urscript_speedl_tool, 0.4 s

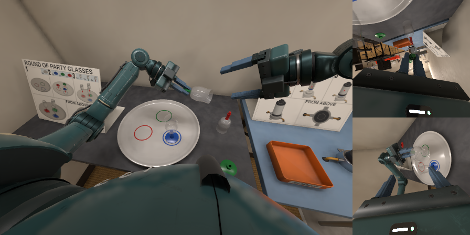R 159 194 296, -72 54 45, 57 82 -8, 88. L 44 295 402, 84 51 -20, 45 -43 78, 12. Base. Camera 502, 0 76 65, 100 0 0

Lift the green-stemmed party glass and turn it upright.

speedl(in_tool([0.000, 0.000, 0.000, 0.00, 0.00, 0.00]), a=5) # right
rq_move(52) # right
speedl(in_tool([-0.045, -0.039, -0.005, -0.15, -0.29, -0.49]), a=5) # left
rq_move(255) # left
set_base([0.000, 0.000, 0.000])
